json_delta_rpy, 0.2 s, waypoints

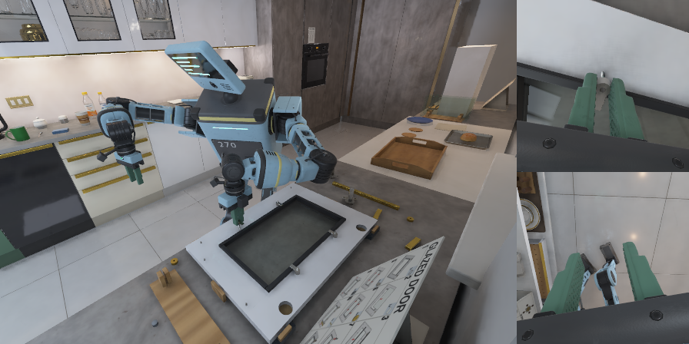R 473 -301 163, 0 0 -100, -26 -97 0, 40. L 520 156 81, 1 0 -100, -89 45 -1, 14. Base. Camera 1103 435 610, -84 -28 -47, -29 96 -5

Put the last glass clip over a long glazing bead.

{"right": {"position": {"x": 0.0, "y": -0.1, "z": 0.0}}, "left": {"position": {"x": 0.4, "y": 0.0, "z": -6.4}, "rotation": {"roll": 0.0, "pitch": 0.0, "yaw": -0.2}, "grip": 0.08}, "base": {"forward": -0.1, "left": 0.1, "turn_left": 0.0}}
